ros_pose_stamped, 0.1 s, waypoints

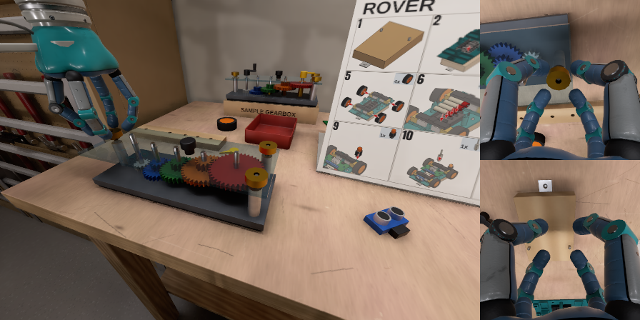R 406 -562 139, 0 0 -100, 62 78 0, 37, tips 0 -25 123, 26 0 123, 0 25 123, -25 0 123. L 299 345 91, 1 -1 -100, -73 68 -1, 33, tips 0 23 123, 23 0 123, 0 -23 123, -23 0 123. Base. Head 26 33. Camera 157 39 196, 75 37 -55, 44 -90 0
right_pose: {position: {x: 0.4057, y: -0.5621, z: 0.1394}, orientation: {x: -0.330, y: -0.944, z: 0.000, w: 0.002}}
right_gripper: {position: 0.0373}
right_thumb: {thumb_x: 0.0000, thumb_y: -0.0252, thumb_z: 0.1230}
right_index: {index_x: 0.0261, index_y: 0.0000, index_z: 0.1228}
right_middle: {middle_x: 0.0000, middle_y: 0.0255, middle_z: 0.1232}
right_ring: {ring_x: -0.0249, ring_y: 0.0000, ring_z: 0.1228}
left_pose: {position: {x: 0.2994, y: 0.3447, z: 0.0911}, orientation: {x: -0.399, y: 0.917, z: -0.005, w: 0.003}}
left_gripper: {position: 0.0333}
left_thumb: {thumb_x: 0.0000, thumb_y: 0.0233, thumb_z: 0.1230}
left_index: {index_x: 0.0232, index_y: 0.0000, index_z: 0.1230}
left_middle: {middle_x: 0.0000, middle_y: -0.0234, middle_z: 0.1228}
left_ring: {ring_x: -0.0233, ring_y: 0.0000, ring_z: 0.1229}
base: {forward: 0.0000, left: 0.0000, turn_left: 0.000}
head: {pan: 0.454, tilt: 0.577}

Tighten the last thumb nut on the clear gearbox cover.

right_pose: {position: {x: 0.4056, y: -0.5613, z: 0.1390}, orientation: {x: -0.330, y: -0.944, z: 0.000, w: 0.002}}
right_gripper: {position: 0.0371}
right_thumb: {thumb_x: 0.0000, thumb_y: -0.0250, thumb_z: 0.1226}
right_index: {index_x: 0.0265, index_y: 0.0000, index_z: 0.1226}
right_middle: {middle_x: 0.0000, middle_y: 0.0259, middle_z: 0.1227}
right_ring: {ring_x: -0.0248, ring_y: 0.0000, ring_z: 0.1224}
left_pose: {position: {x: 0.2997, y: 0.3439, z: 0.0944}, orientation: {x: -0.503, y: 0.864, z: -0.004, w: 0.003}}
left_thumb: {thumb_x: 0.0000, thumb_y: 0.0238, thumb_z: 0.1231}
left_middle: {middle_x: 0.0000, middle_y: -0.0236, middle_z: 0.1230}
left_ring: {ring_x: -0.0239, ring_y: 0.0000, ring_z: 0.1227}
